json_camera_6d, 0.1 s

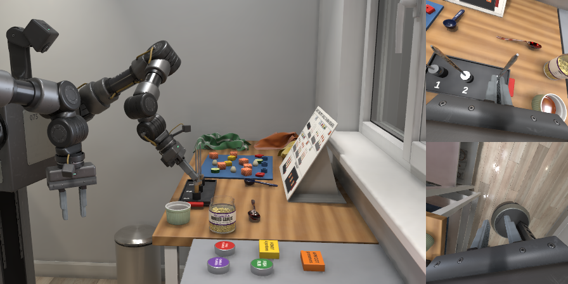R -346 177 1124, 0 98 21, -89 10 -44, 32. L -63 110 1475, 65 75 12, -6 21 -98, 4. Base. Camera 511, 0 -98 -21
{"right": {"position": [-0.346, 0.177, 1.124], "rotation": [0.456, 0.187, -0.870, -0.890, 0.099, -0.445], "gripper": 0.032}, "left": {"position": [-0.063, 0.110, 1.475], "rotation": [0.759, -0.625, -0.184, -0.062, 0.212, -0.975], "gripper": 0.004}, "base": [0.000, 0.000, 0.000]}

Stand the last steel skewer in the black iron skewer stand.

{"right": {"position": [-0.346, 0.177, 1.125], "rotation": [0.456, 0.187, -0.870, -0.890, 0.099, -0.445], "gripper": 0.032}, "left": {"position": [-0.063, 0.122, 1.478], "rotation": [0.759, -0.625, -0.184, -0.063, 0.211, -0.976], "gripper": 0.000}, "base": [0.000, 0.000, 0.000]}
